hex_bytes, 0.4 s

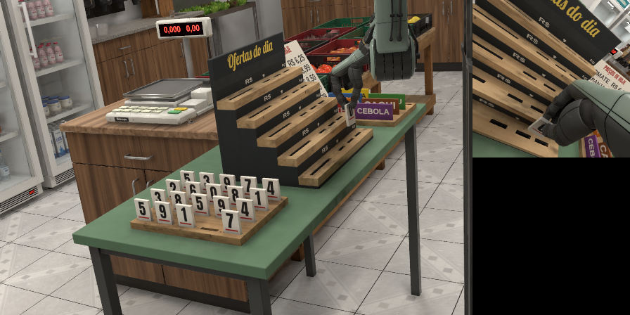R 278 470 1772, 1 100 -1, -77 1 64, 3, tips 20 44 149, 31 66 151, 8 67 150, -14 52 67. Base. Camera 1391, -4 32 95, 99 13 0

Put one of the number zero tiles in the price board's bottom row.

63F80B9487DA817694FFF800800800800800800800800800800800800800800800
